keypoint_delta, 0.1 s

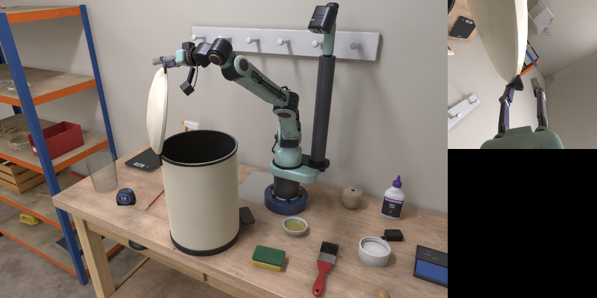R -167 193 909, -76 23 61, -65 -36 -67, 33. Camera 806, -2 45 89, 100 4 0

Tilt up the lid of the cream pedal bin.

R481492499494506491501514494
